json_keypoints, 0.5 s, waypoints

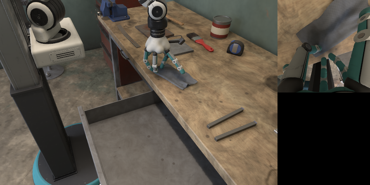R 445 -243 185, 1 -5 -100, -97 -24 0, 29, tips 0 -23 147, 113 -37 129, 13 18 146, -13 18 147, -111 -36 131. Camera 67 -951 702, 29 72 -63, 92 -39 -3
{"arm": {"points": [443.9, -236.9, 304.9, 469.3, -237.0, 185.0, 421.4, -248.8, 185.0], "thumb": [0.0, -23.1, 146.9], "index": [112.7, -36.9, 128.9], "middle": [13.1, 18.1, 146.2], "ring": [-13.1, 18.4, 146.7], "little": [-111.4, -36.5, 130.5]}}

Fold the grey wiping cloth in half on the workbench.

{"arm": {"points": [444.2, -241.0, 286.8, 466.6, -242.1, 167.0, 425.0, -252.4, 167.0], "thumb": [0.0, -17.4, 144.7], "index": [111.2, -36.4, 130.4], "middle": [11.2, 15.2, 144.9], "ring": [-10.5, 14.8, 144.7], "little": [-112.4, -36.9, 129.9]}}
